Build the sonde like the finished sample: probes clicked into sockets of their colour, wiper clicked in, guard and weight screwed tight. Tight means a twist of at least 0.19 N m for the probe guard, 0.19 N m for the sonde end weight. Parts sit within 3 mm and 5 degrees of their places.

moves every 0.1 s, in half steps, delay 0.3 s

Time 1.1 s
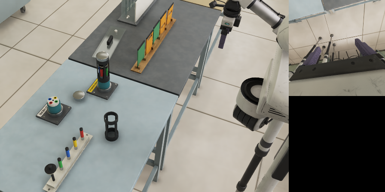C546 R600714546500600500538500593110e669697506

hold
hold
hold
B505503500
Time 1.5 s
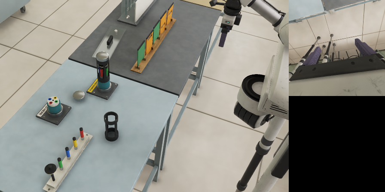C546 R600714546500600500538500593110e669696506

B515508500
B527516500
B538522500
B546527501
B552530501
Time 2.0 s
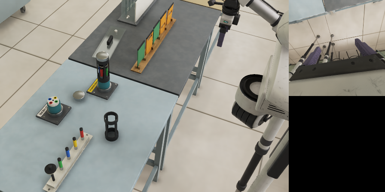C546 R596714546500600500538500592110e667696505

B554532500
B554531500
B549529501
B542525501
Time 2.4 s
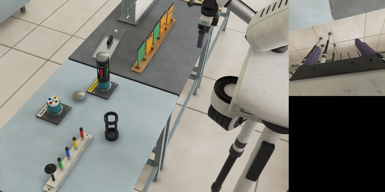C546 R569714542500600500538500593110e639696502

B533519500
B522512500
B510505500
hold
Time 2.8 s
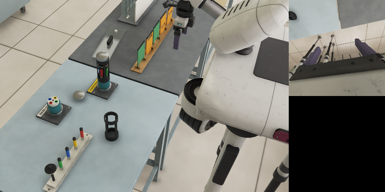C546 R547714539500600500538500593110e617696499

hold
hold
hold
hold
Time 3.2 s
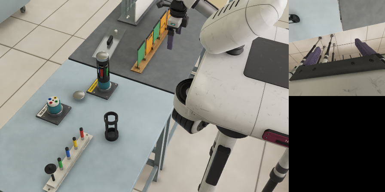C546 R545714539500600500538500593110e615696498

hold
R478502481500500500492e496486500
R451506458500500500481e494458493
R430512441e488424484
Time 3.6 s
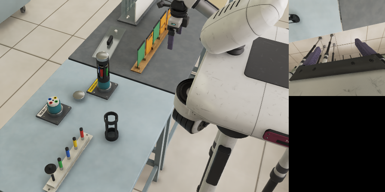C546 R545714539500600500538500593110e615696498

R421516432500502500469e480410480
R413520429e469430497
R410522427499500502467e457460518
R410526427e448482534
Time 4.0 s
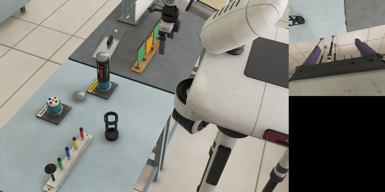C546 R531716528501600500538499592100e612683496

R412526428499500502485e438510551
R413528429e431510552
R413530429499502502488e422500547
R413532429e412512551
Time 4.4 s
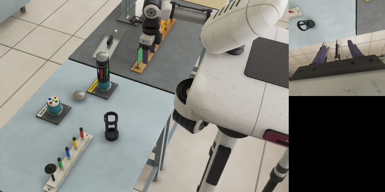C546 R513721513501600500538499592057e601678503

R414534427500500500488e405512547
R415536430e400506539
R414534431499500502493e392518537
R414536431499502502500e388520531
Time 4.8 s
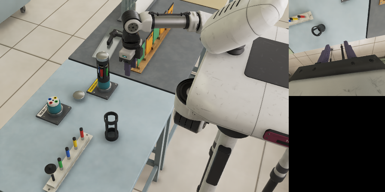C546 R494728498501600500539500592033e582679513

R415540430
R417544430
R418544433e384522505
R418546433e381542502
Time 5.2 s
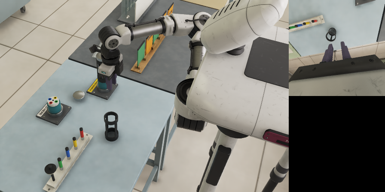C546 R478735485501600500540500592026e565681519

R418550433
R421554437
R425558438499502502500
R431568443
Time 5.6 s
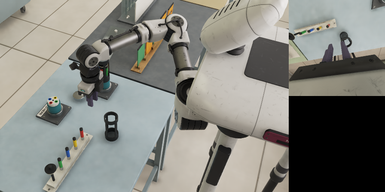C546 R459746469501600500540500592026e533687519

R438576453e422534474
R460572471e449528482
R482560487
R495536498
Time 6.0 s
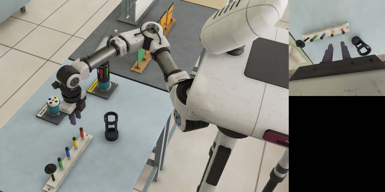C546 R444760457501600500541500591026e513694514

R500516500
hold
hold
hold
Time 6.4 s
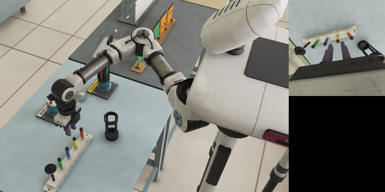C546 R441769455500600500540500591026e510698513

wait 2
R504516500
R509532500
R509542500
R507542499
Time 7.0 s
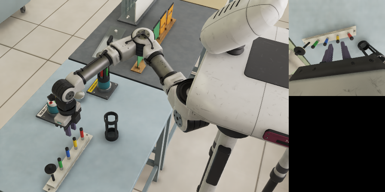C546 R441769455500600500541500591026e510698513

R503542499e496518500
R500542500e491516496
R500534500e495510498
R500522500e496510498
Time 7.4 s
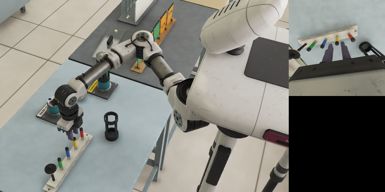C546 R443778455500600500541500591026e510703514

R500510500
hold
hold
R500500500500500500475
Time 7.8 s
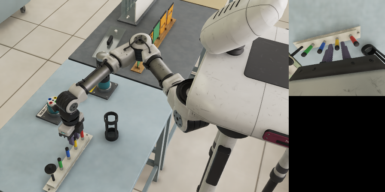C546 R443784455500600500540500591026e509705514

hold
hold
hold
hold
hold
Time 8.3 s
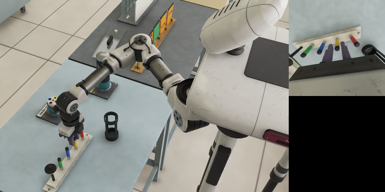C546 R443784455500600500540500591015e509705514

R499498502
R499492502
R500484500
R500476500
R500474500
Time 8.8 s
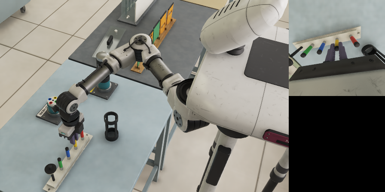C546 R443784455500600500540500591013e509705514

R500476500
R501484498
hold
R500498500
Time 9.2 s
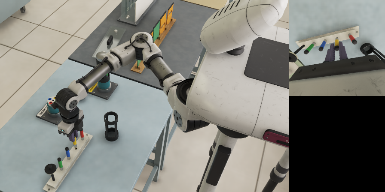C546 R443779455500600500541500591014e510703514

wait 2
R495474507
R490450517
R480434541e516466503
R468434562e518468504
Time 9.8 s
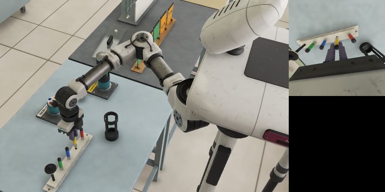C546 R443777455500600500540500591013e510702514

R461440577e514474502
R458450584
R457460588
R454466589
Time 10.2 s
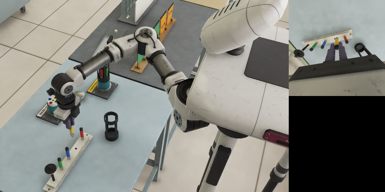C546 R438764465500600499540501591013e514696515

R453472591e490494493
R451476592e484494491
R452482594e479498488
R451490592
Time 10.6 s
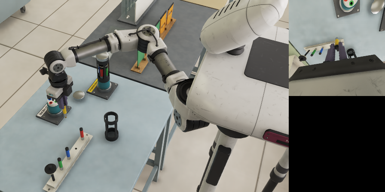C546 R429755484500600499540501591013e514695514

R455504587
R460516574
R474530548
R488536521
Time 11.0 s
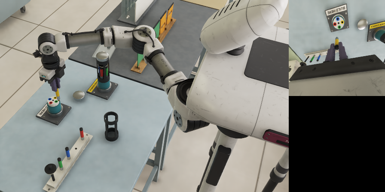C546 R419752503500600499540501591013e508696511

R496528505
R497514501
R500506500
hold
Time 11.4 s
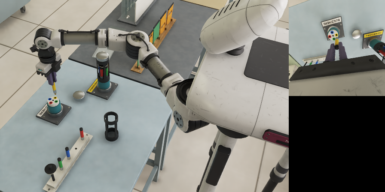C546 R414758512500600499540500591013e505701510

hold
hold
hold
hold
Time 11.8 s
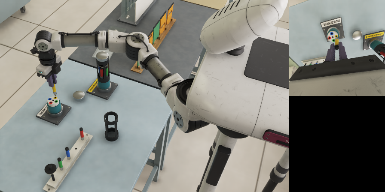C546 R414759512500600500540500591013e505701511

hold
R497508497
R493516495
R495518498
R497514501e496500498
R499512502
R500510500
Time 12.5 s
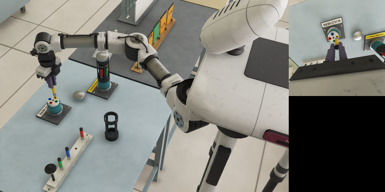C546 R413762512500600500540500591013e504703510

R500510500
hold
hold
hold
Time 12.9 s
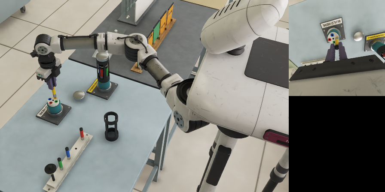C546 R413763512500600500540500591013e504703510

R500512500
R500520500
R500526500
R500530500
hold
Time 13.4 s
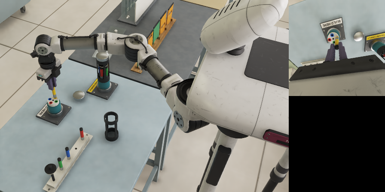C546 R413764512500600500540500591013e504703510

R500520500
R500510500
R500500500
R500496500
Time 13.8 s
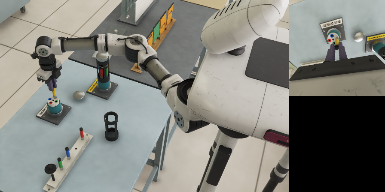C546 R413765512499600500540500591013e504704510

hold
hold
R500496500500500500515
R500496500500500500509
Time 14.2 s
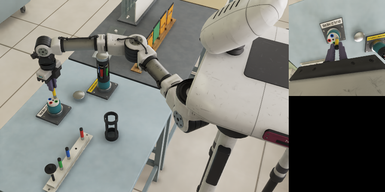C546 R413765512500600500540500591013e504704510

hold
hold
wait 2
R500502500
hold
